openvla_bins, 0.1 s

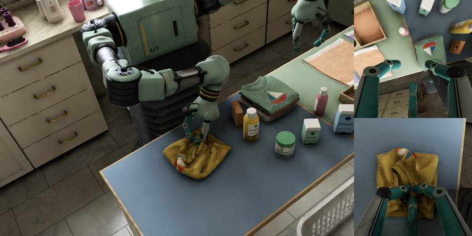R 62 70 1119, -23 88 41, -25 -46 85, 3, tips 0 -11 144, 8 4 143, -8 4 143. L 397 -238 1082, 12 71 70, -69 56 -45, 60, tips 0 38 147, 33 -19 147, -33 -19 147. Base. Camera 1704, -12 -71 -70

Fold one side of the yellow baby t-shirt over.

128 128 128 128 128 128 0 128 129 128 127 128 128 128 128 128 128 128 128 128 128 128 108 128 128 128 128 128 128 128 128 128 128 128 128
